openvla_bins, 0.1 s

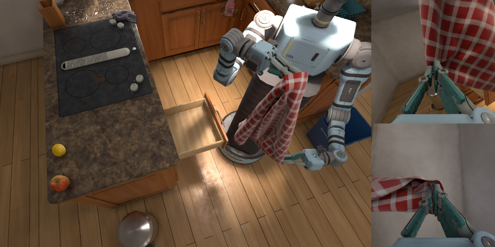R 310 -128 573, 69 61 -39, -4 -50 -86, 2. L 432 161 881, -100 4 -3, -5 -69 72, 2. Camera 1970, 0 -44 -90

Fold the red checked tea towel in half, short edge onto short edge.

128 128 128 129 128 127 0 128 128 128 128 128 128 0
